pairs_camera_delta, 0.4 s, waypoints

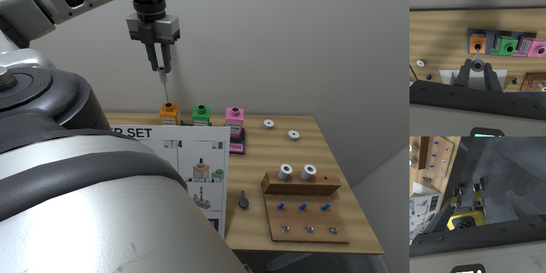R 291 134 55, 0 66 75, 62 59 -52, 110. L -120 -193 513, 0 66 75, 96 20 -18, 27. Base. Head 52 49. Camera 534, 0 -66 -75

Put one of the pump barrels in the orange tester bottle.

R: position x=+0 y=+0 z=+0 | L: position x=+0 y=+44 z=+51 rotation rx=-0.2 ry=+0.1 rz=+0.1 grip=-27 | base forward=+0 left=+0 turn_left=+0.0 | head pan=-0.1 tilt=-0.1
